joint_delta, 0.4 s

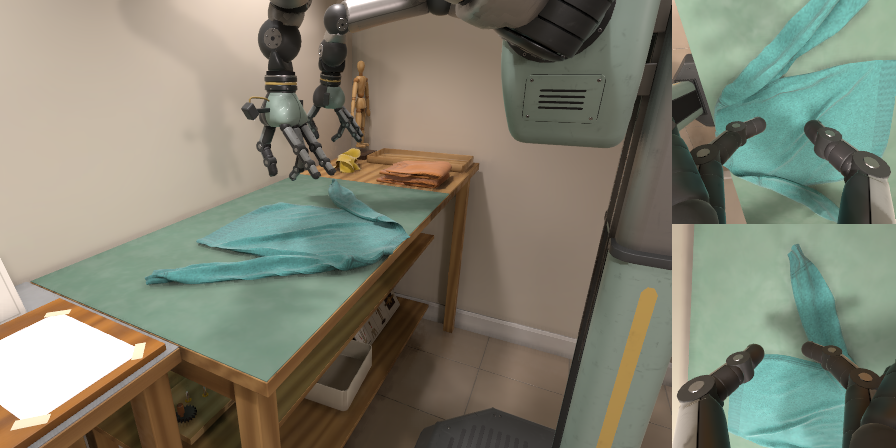R joints 112 28 -120 79 -71 12 -61, 661 -240 1010, 16 -7 -98, -92 -37 -13, 35, tips 0 -28 144, 23 102 130, 0 24 145, -23 101 131. L joints 118 32 -118 109 -73 17 -26, 509 182 1015, 0 5 -100, 99 -14 0, 36, tips 0 29 145, 23 -102 130, 0 -25 146, -23 -101 131. Torso joints 757. Base. Camera 34 819 1207, 46 -81 -36, -87 -49 -1

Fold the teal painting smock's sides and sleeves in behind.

R471452479489554468394505t500498501i500501499m500503502r500503498 L449423530518530466625504t500501500i500499499m500497501r500497497 T503 B500500500
